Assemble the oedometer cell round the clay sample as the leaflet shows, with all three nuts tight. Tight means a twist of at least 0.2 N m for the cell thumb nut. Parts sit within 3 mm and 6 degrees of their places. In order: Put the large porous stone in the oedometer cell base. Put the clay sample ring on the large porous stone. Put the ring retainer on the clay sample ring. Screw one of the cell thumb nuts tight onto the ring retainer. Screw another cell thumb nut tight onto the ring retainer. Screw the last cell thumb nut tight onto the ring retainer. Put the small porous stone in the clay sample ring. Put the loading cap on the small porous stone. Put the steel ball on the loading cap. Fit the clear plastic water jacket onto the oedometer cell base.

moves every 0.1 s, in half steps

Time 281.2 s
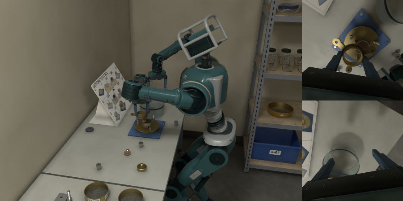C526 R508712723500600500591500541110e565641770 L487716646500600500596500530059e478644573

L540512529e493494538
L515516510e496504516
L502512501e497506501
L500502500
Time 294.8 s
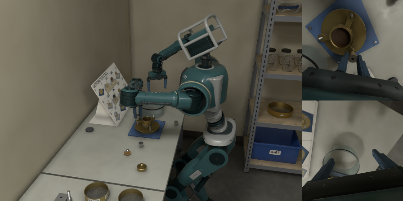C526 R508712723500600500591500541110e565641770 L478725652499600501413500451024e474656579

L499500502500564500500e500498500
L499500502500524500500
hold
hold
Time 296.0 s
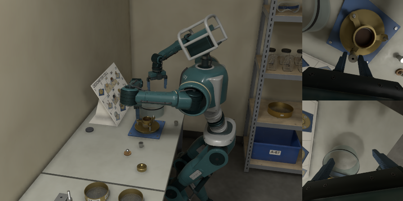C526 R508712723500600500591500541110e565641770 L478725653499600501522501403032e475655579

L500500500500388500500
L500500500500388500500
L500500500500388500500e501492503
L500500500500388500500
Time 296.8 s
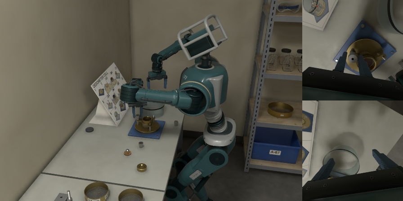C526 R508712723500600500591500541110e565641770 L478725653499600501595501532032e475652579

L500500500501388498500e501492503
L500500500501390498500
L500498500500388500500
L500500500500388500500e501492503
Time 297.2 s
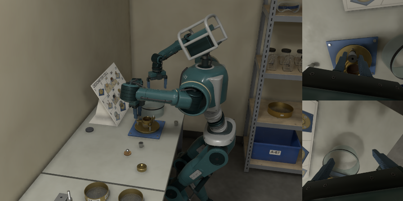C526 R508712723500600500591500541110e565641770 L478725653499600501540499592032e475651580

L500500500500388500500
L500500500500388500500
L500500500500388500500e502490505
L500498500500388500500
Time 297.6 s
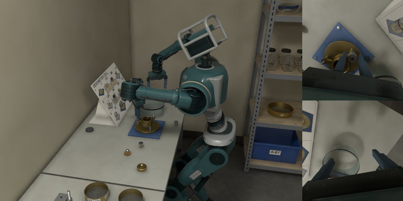C526 R508712723500600500591500541110e565641770 L478725653499600501459499591032e475649581

L500498500501388498500e504484502
L500500500503402499468
L500500500500480500500
L500500500500564500500
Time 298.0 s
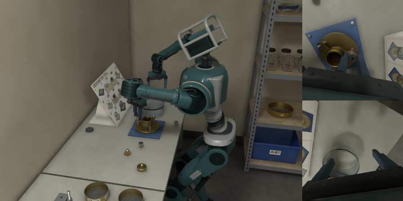C526 R508712723500600500591500541110e565641770 L479725652500600501429499570025e476647581

L497500501500606500500
L499500502500614500500e498508499
L499500502501614503500
L499500502502612501500
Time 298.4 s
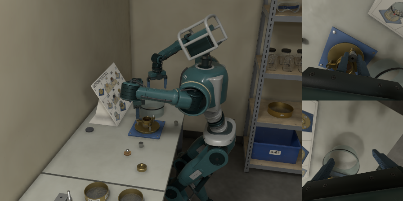C526 R508712723500600500591500541110e565641770 L479725652499600501504499600024e475649580

L499500502500612500500e498510499
L499500502500612500500
L499500502500612500500e499504497
L499500502500612500500
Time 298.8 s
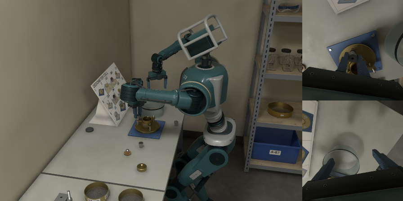C526 R508712723500600500591500541110e565641770 L479725652500600501577500564024e475651580

L499500502500612500500
L499500502502612501500e500504496
L499500502502612501500
L499500502500612500500
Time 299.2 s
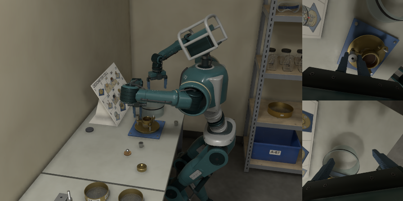C526 R508712723500600500591500541110e565641770 L478725652500600501599500487024e475653579

L499500502500612500500e499506497
L499500502502614501500
L499500502502614501500
L499500502502612501500e500504500
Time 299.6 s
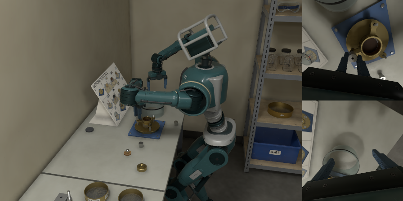C526 R508712723500600500591500541110e565641770 L478725652500600501556501417024e475655579

L499500502502612501500
L499500502501612503500
L499500502502612501500e500502500
L499500502500614500500
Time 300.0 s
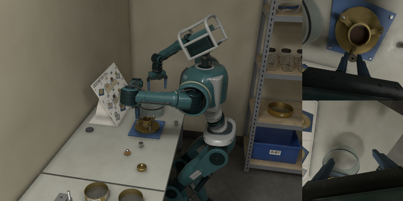C526 R508712723500600500591500541110e565641770 L478725652500600501477501403024e475655579

L499500502500614500500
L499500502502612501500e500504496
L499500502502610501500
L499500502502604501500
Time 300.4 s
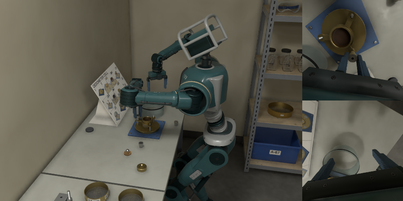C526 R508712723500600500591500541110e565641770 L478725652499600501413500451024e474656579

L499500502500566500500
hold
hold
L499500502502500501500
hold
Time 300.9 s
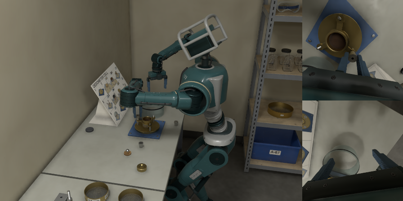C526 R508712723500600500591500541110e565641770 L478725652499600501405500470024e474657578

L499500502500492500510
L499500502500452500508e500494504
L499500502500410500500
L501500498500390500500
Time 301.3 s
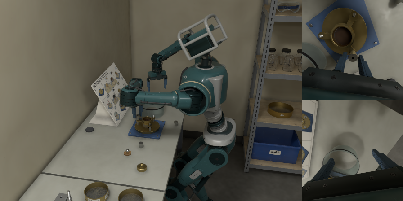C526 R508712723500600500591500541110e565641770 L478725653499600501427500432032e474656579

L501500498500388500500e501492498
L500500500500388500500
L500500500500388500500
L500500500500388500500e501494498
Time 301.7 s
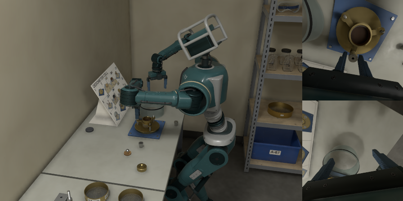C526 R508712723500600500591500541110e565641770 L478725653499600501501501400032e474656579

L500500500500388500500
L500500500500388500500
L500500500500388500500e501492498
L500500500500390500500
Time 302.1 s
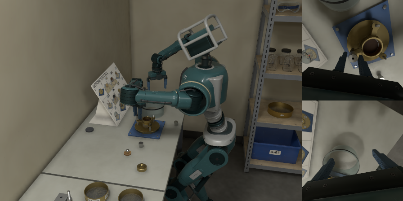C526 R508712723500600500591500541110e565641770 L478725653499600501575501434032e475654579

L500500500500388500500e501490503
L500500500500388500500
L500500500500388500500
L500500500501390498500e501494503
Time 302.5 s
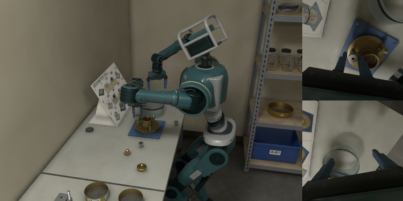C526 R508712723500600500591500541110e565641770 L478725653499600501599501511032e475653579

L500500500501388498500
L500500500500388500500
L500500500500388500500e501490503
L500500500500388500500
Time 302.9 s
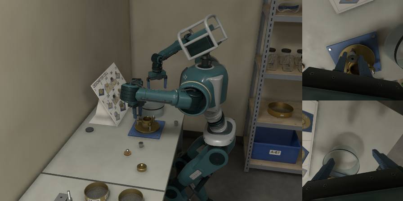C526 R508712723500600500591500541110e565641770 L478725653499600501559500581032e475651580

L500500500500388500500
L500500500500388500500e502490501
L500500500500388500500
L500500500500388500500
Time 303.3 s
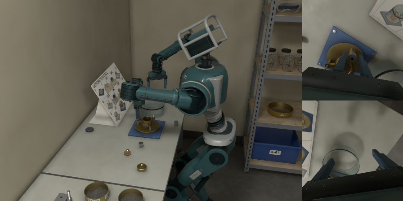C526 R508712723500600500591500541110e565641770 L478725653499600501479499598032e475649580

L500500500500388500500e502488501
L500500500502388501500
L500500500502404501468
L501500498500482500500e501498498
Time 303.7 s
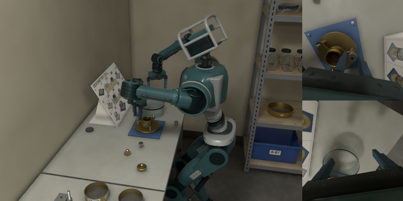C526 R508712723500600500591500541110e565641770 L478725653499600501421499561027e476648581

L500500500500564500500
L498500499500604500500e499506497
L498500499500612500500
L497500501500612500500
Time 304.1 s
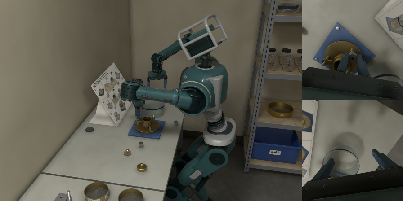C526 R508712723500600500591500541110e565641770 L479725652500600501483499599024e475649580

L497500501500612500500e499506497
L497500501499612502500
L497500501499612502500
L497500501502612501500e499508497
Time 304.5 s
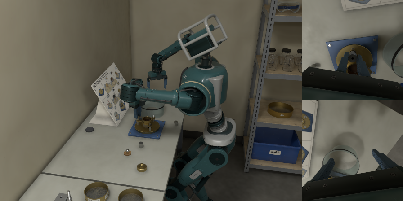C526 R508712723500600500591500541110e565641770 L479725652500600501561500579024e475651580

L499500502502614501500
L499500502500614500500
L499500502499612502500e499504502
L499500502501610503500
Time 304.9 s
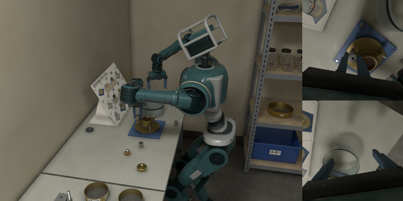C526 R508712723500600500591500541110e565641770 L478725652499600501600501508024e475653579

L499500502502612501500
L499500502500614500500e499506502
L499500502500612500500
L499500502500612500500
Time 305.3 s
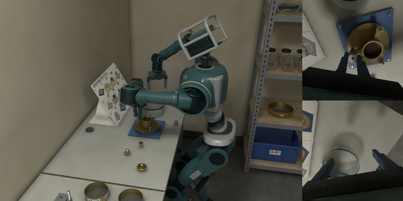C526 R508712723500600500591500541110e565641770 L478725652500600501572501431024e475654579

L499500502500612500500e499504502
L499500502500612500500
L499500502502612501500
L499500502502614501500e500502500
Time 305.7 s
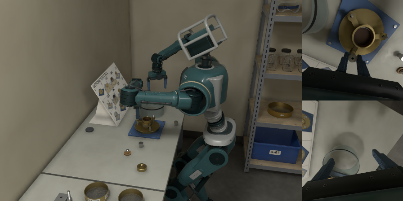C526 R508712723500600500591500541110e565641770 L478725652500600501497501400024e474656579

L499500502500612500500
L499500502500610500500
L499500502502612501500e500506500
L499500502502612501500
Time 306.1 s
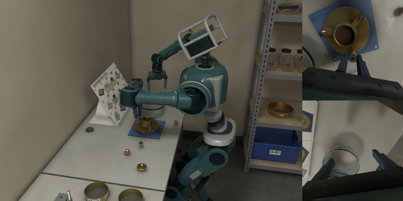C526 R508712723500600500591500541110e565641770 L478725652500600501424500435024e474656579

L499500502502604501500
L499500502500566500500e500498500
hold
L499500502502504501500
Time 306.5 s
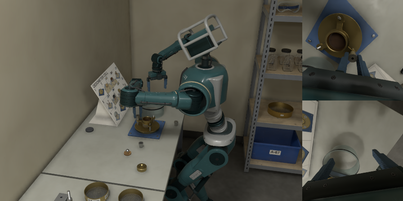C526 R508712723500600500591500541110e565641770 L478725652500600501405500470024e474656579

hold
hold
L499500502500452500510
L500500500500406500508
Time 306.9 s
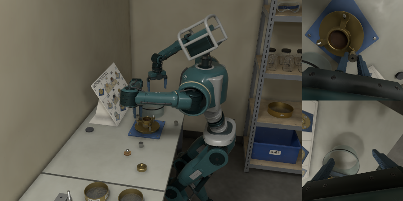C526 R508712723500600500591500541110e565641770 L478725653499600501414500449030e474657579

L500500500500388500500e501492498
L500500500500388500500
L500498500500388500500
L500500500500388500500e500496500
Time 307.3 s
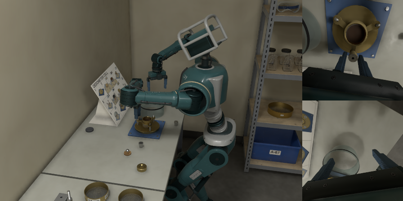C526 R508712723500600500591500541110e565641770 L478725653499600501480501402032e475656579

L500500500500388500500
L500500500501388498500e501492503
L500502500501388498500
L500500500500388500500
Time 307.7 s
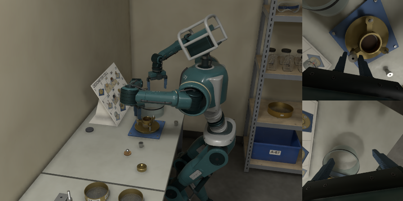C526 R508712723500600500591500541110e565641770 L478725653499600501559501419032e475654579

L500500500500388500500e500496504
L500500500500388500500
L500500500500386500500e501490503
L500500500500388500500
